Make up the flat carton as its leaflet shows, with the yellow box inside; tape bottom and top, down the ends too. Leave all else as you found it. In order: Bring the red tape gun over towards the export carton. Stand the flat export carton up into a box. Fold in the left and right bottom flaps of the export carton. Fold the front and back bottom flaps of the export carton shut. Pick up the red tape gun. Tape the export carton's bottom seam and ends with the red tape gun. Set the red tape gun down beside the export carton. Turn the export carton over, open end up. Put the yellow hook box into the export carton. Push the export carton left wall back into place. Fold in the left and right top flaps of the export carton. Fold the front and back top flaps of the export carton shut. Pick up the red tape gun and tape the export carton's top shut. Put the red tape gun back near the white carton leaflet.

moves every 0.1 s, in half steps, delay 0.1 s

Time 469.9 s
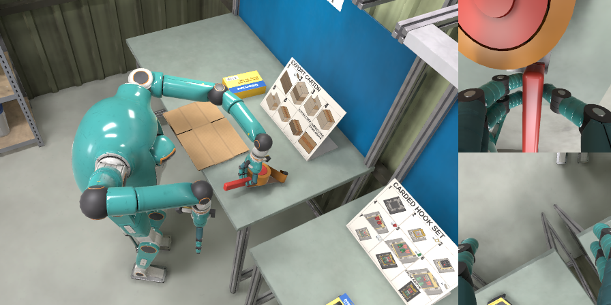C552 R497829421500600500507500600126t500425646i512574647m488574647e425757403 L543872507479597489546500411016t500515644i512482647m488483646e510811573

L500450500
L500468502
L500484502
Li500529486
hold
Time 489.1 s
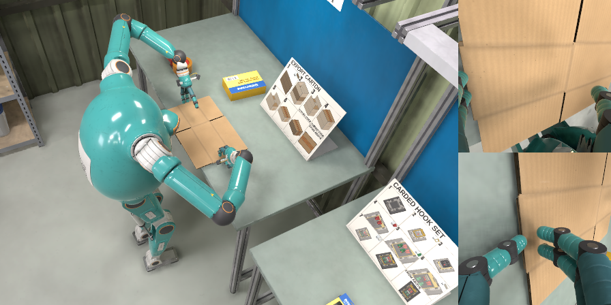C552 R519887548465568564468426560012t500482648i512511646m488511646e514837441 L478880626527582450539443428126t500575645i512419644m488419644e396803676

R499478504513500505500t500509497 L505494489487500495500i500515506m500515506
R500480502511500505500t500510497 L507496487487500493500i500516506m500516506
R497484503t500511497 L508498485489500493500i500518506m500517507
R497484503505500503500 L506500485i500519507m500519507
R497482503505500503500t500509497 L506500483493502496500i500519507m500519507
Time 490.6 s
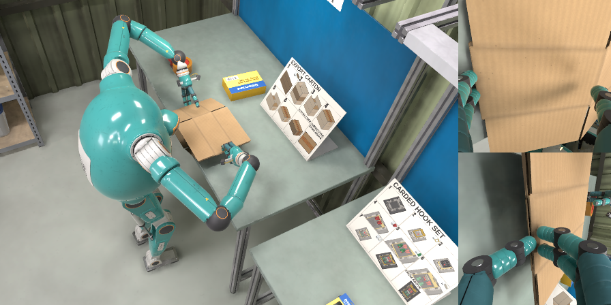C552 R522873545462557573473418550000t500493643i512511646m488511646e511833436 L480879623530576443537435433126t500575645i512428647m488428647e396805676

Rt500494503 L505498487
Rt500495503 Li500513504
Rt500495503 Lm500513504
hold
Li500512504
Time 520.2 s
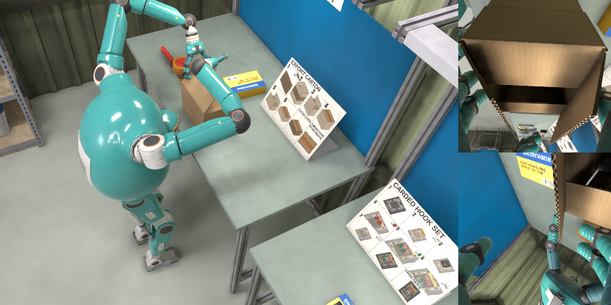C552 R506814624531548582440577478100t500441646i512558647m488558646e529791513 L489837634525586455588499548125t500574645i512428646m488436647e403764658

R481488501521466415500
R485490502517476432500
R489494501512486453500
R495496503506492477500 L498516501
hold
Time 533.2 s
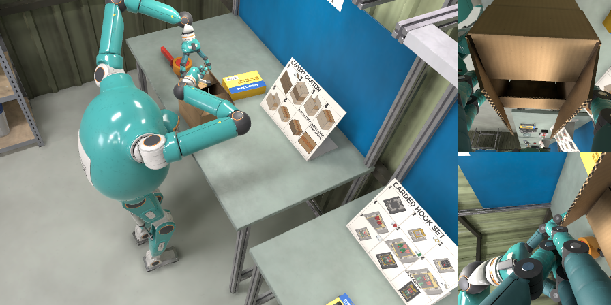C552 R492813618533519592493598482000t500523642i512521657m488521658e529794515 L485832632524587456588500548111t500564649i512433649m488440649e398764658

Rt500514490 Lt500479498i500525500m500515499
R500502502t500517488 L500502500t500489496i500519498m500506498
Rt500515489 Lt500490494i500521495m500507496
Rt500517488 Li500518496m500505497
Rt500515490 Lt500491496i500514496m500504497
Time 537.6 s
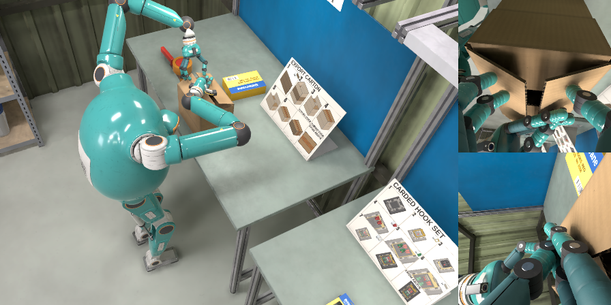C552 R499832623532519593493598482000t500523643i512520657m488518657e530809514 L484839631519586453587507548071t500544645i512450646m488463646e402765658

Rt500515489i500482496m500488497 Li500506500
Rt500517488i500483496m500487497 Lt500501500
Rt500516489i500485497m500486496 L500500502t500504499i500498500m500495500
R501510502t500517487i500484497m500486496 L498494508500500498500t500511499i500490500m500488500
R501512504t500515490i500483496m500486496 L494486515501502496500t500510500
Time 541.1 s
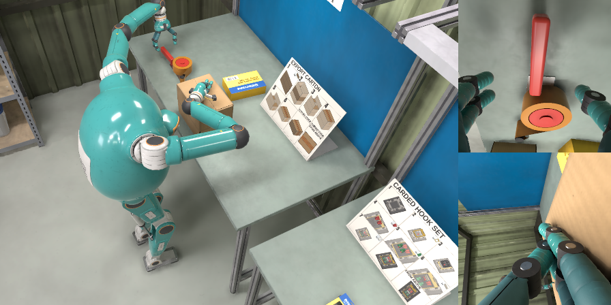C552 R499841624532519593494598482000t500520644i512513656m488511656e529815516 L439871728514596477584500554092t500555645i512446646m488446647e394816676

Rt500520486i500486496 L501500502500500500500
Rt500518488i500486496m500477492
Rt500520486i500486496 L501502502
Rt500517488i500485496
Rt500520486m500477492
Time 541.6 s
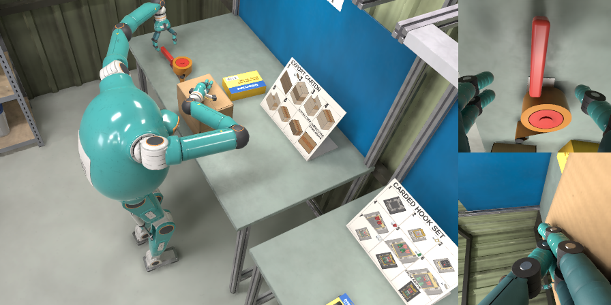C552 R499841624532519593494598482000t500520644i512512656m488510656e529815516 L439871728514596478584500554092t500555645i512446646m488446647e395816676

Rt500518488i500484495 L504508501t500492500i500506500m500506500
Rt500520486i500483495 L505528503t500486500i500512500m500512500
Rt500518488 L509550506t500488500i500512500m500512500
Rt500519486i500483495 L510558502i500512500m500512500
Rt500518488 L511554499i500511500m500511500
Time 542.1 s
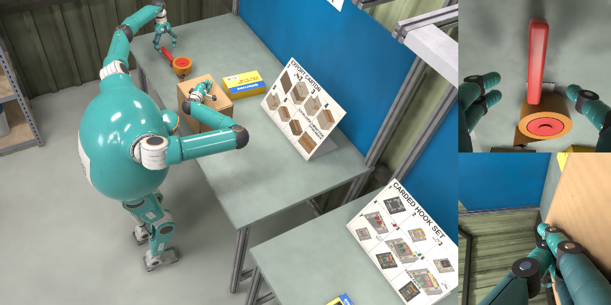C552 R499841624532519593494598482000t500520644i512512656m488509655e529815516 L440876728514596478584500554071t500544646i512456646m488455647e397819676

Rt500520486i500482494 L505544497t500497500i500505500m500505500
Rt500519487 L505530497t500497500i500505500m500505500
Rt500520486i500482494 L502514499t500496500
Rt500519487 Lt500495500
Rt500520486i500482494 Lt500495500
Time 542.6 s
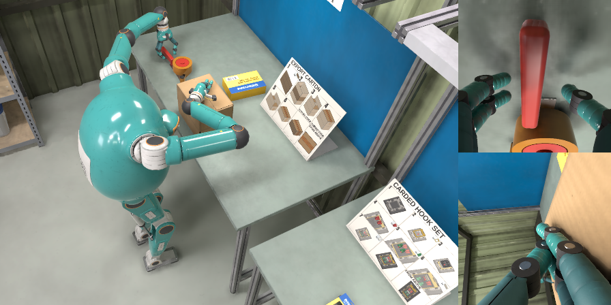C552 R499841624532519593494598482000t500519644i512510655m488509655e529815516 L441886727514596478584500554057t500539646i512466647m488466647e398824675

Rt500518487 Li500504500m500504500
Rt500520486 Lt500496500i500505500m500505500
Rt500519487 Lt500495500i500505500m500505500
Rt500520486i500482494 Lt500495500i500505500m500505500
Rt500519487 Lt500495500i500505500m500505500
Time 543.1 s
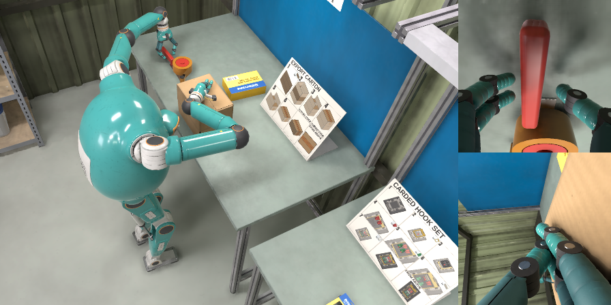C552 R499841624532519593494598482000t500519644i512510655m488509655e529815516 L441886727514596478584500554045t500533646i512471647m488470647e398824675

Rt500520486 Lt500495500i500505500m500505500
Rt500519487i500481494 Lt500495500i500505500m500505500
Rt500520486m500479492 Lt500495500i500505500m500505500
Rt500518487 Lt500495500i500505500m500505500
Rt500520486 Lt500495500i500505500m500505500
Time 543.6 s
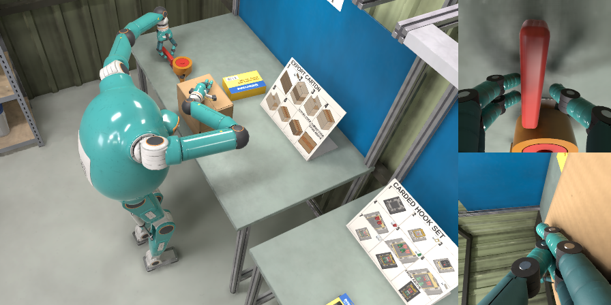C552 R499841624532519593494598482000t500519645i512510656m488508655e529815516 L441886727514596478584500554029t500524646i512478647m488478647e398824675

Rt500519487m500480493 Lt500495500i500499500m500506500
Rt500520486 Lt500495500i500498500m500506500
Rt500519487 Lt500495500i500498500m500501500
Rt500520486i500480494m500481494 Lt500498499i500502500m500503499
Rt500519487 Lt500494497i500507498m500507497
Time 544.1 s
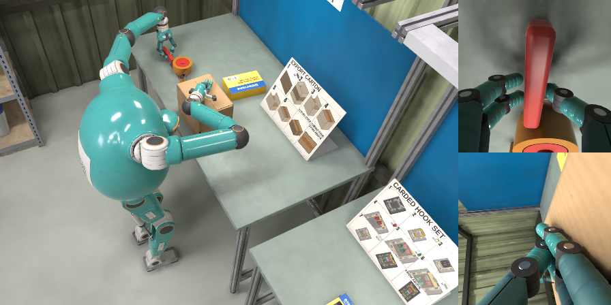C552 R499841624532519593494598482000t500519645i512510656m488508655e529815516 L441886728514596478584500554021t500518646i512479647m488482648e398824675

Rt500520486i500480493m500482494 Lt500489495i500510497m500511496
Rt500519487i500480493 Lt500488495i500509497m500512496
Rt500521486i500479493 Lm500512496
Rt500519487
Rt500520486m500482494
Rt500518488
Rt500520486
Rt500519487 L502498500
Rt500520486m500483494 L502486499498500500500
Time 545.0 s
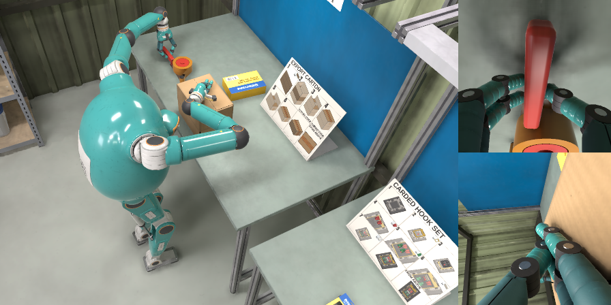C552 R499841624532519593494598482000t500519645i512510656m488508655e529815516 L441886727514596478584500554017t500517645i512483646m488483647e398824675

Rt500519487 L505470497497500497500
Rt500520486 L503450495493500496500
Rt500519487i500479493 L502436490491500496500
Rt500520486m500484495 L508428485491500494500
Rt500519487 L513428483491500494500
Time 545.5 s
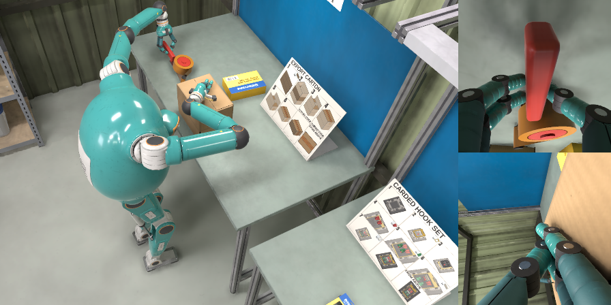C552 R499841624532519593494598482000t500519645i512510656m488508655e529815516 L442876726517595473584501554018t500518645i512483645m488484647e397820676

Rt500520486m500485495 L516432477489500493500
Rt500519487 L518436476489500493500
Rt500520486 L521440472489500493500t500486495m500508497
Rt500519487 L524442469489500493500
Rt500520486m500485496 L527446466490500491500
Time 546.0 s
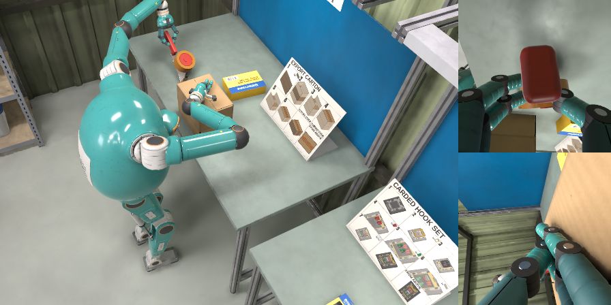C552 R499841624532519593494598482000t500519645i512510656m488508655e529815516 L447856718522591465584501555018t500518646i512483645m488485646e395812676

Rt500519487i500479492 L528450462490500491500
Rt500520486m500485496 L527456457491500494500
Rt500519487m500485495 L528460455491500496500e483484496
Rt500520486i500480493m500484495 L529464451497500497500
Rt500519487i500480493m500485495 L532468452504500501500
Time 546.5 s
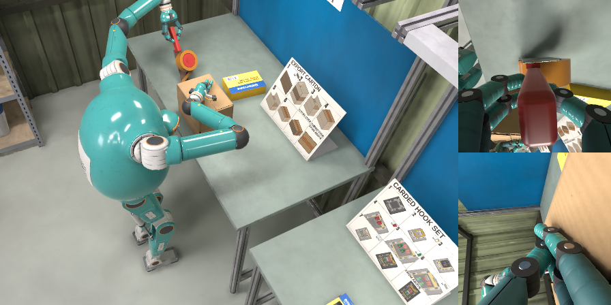C552 R499841624532519593494598482000t500519645i512508655m488510656e529815516 L454844707527587458584500555018t500518646i512482645m488485646e392809676

Rt500520486m500485495 L532472452514500510500
Rt500519487i500480493 L532476454521500514500
Rt500520486 L529480458523500514500
Rt500519487i500481494 L525482465521502514500
Rt500520486m500486496 L519486474516502510500
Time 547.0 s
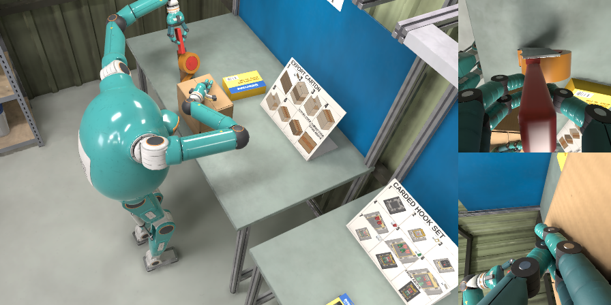C552 R499841624532519593494598482000t500519645i512509655m488508655e529815516 L463837694517595474584500555017t500518646i512482645m488485646e391803675

Rt500519487 L514490485511500505500
Rt500520486
Rt500519487m500486496 L502498500
R500518500t500520486
Rt500519487
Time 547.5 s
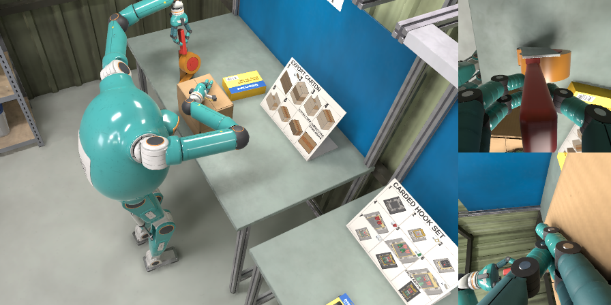C552 R499841624532518593494598483000t500519645i512510656m488509656e529816516 L465835691513597481584500554017t500518646i512482645m488485646e392803675

Rt500520486 L502498500t500481491i500512497m500512495
Rt500519487 L502494500500502500500t500471484i500520493m500521491
Rt500520486 L502484499500506498500t500467480i500524490m500524488
Rt500519487 L506462493503514495500t500467480i500524490m500525488
Rt500520486 L509440488506524491500e507470498
Rt500519487i500479493 L512424484507530489500t500468481e510454494
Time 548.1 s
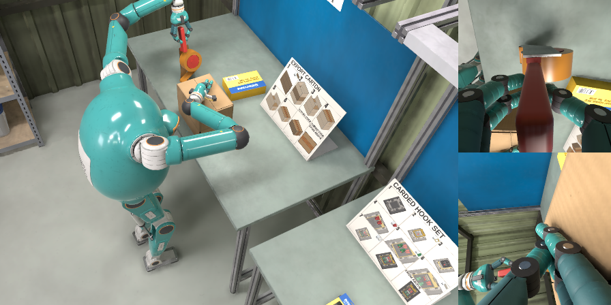C552 R499841624532518593494598483000t500519645i512510656m488509656e529816516 L466830689514597482588497548016t500517645i512483646m488485646e393802675

Rt500520486 L513416483505532489500e516452494
Rt500519487 L514414479505532487500e516456494
Rt500520486m500485495 L516422477507532489500e522464495
Rt500519487 L514416479507534487500e524462494
Rt500520486 L514414479505534487500e519454488
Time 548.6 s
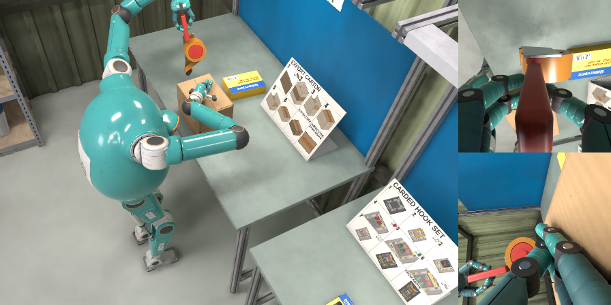C552 R499841624532518593494598483000t500519645i512509655m488509655e529816516 L469808684518597483597485518016t500516645i512483646m488485646e398790674

Rt500519487m500487496 L510416476506536485500e515452487
Rt500520486 L509420465506542485500e515460487
Rt500519487 L512426451503550480500e515468489
Rt500520486 L511428441502556476500e509470490
Rt500519487i500479492m500487496 L510434434502560476500e509472490
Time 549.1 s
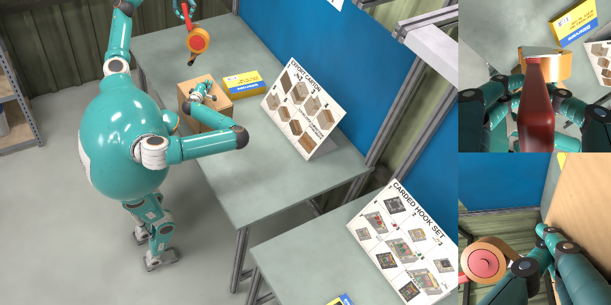C552 R499841624532519593494598483000t500519645i512510656m488509655e529815516 L472785673525595479593470477016t500516645i512483646m488485646e402779671

Rt500520486 L509436430500562475500e513470489
Rt500519487m500488496 L510436428498564475500e515470487
Rt500520486 L508438428500562475500e520470486
Rt500519487 L514450427501554480500e530480489
Rt500520486 L523460423500542484500e536480488
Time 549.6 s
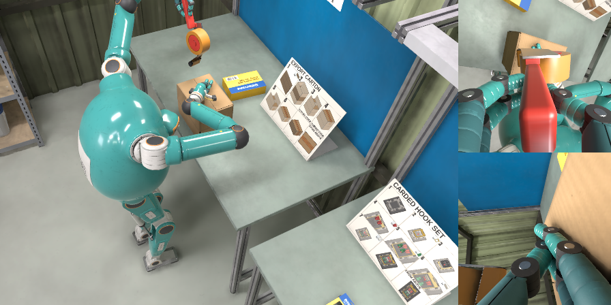C552 R499841624532519593494598482000t500520644i512508655m488509655e529815516 L475768653529589465556455431016t500517645i512483646m488485646e407771667

Rt500518487m500487496 L540480415500524492500e542486488
Rt500520486 L549488409501510496500e545484484
Rt500519487 L552494406500502500500e548484481
Rt500520486m500487497 L554498406500500502500e553482476
Rt500518487 L554494406502500500500
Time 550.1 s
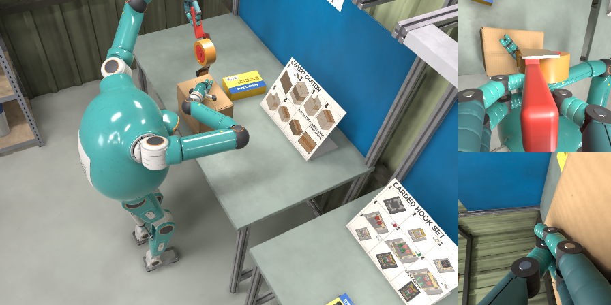C552 R499841624532519593494598482000t500520644i512508655m488509655e529815516 L486764628526589463543455422016t500517645i512483646m488485646e419766663

Rt500520486m500487497 L556496409502498500500
Rt500519487m500487497 L556496409502498500500
Rt500520486i500481494m500489497 L554496406502500500500
Rt500519487m500493498 L552498406504500501500
Rt500520486i500482494m500495499 L550506407507500504500
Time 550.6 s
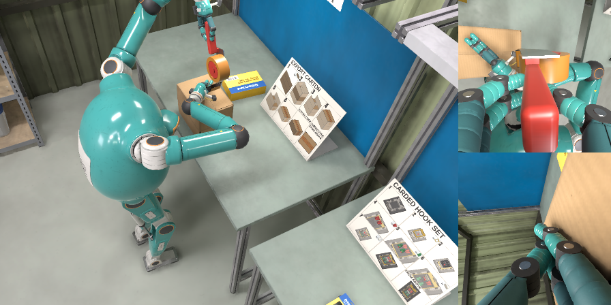C552 R499841624532519593494598482000t500519645i512509655m488514657e529815516 L502764599524591467544460420016t500517645i512483646m488485646e440758648

Rt500519487m500496499 L544522414513500507500e553478435
Rt500520486m500495499 L542538422517500508500e552482432
Rt500519487m500496499 L541544426520500509500e554488425
Rt500520486i500482494 L540546430522500512500e554492416
Rt500519487 L537552433522500512500e549498417
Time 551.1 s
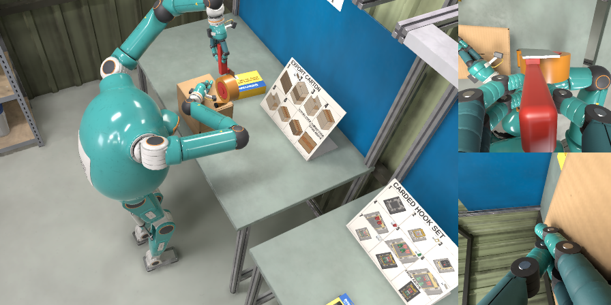C552 R499841624532518593494598483000t500519645i512509655m488515657e529815516 L514774577514598484547480414016t500517645i512483646m488485646e455754627

Rt500520486m500495499 L532556444520500509500
Rt500519487 L521556464517500508500
Rt500520486 L513558483513500507500
Rt500519487 L508560492513500505500
Rt500520486i500483494 L507556496511500505500
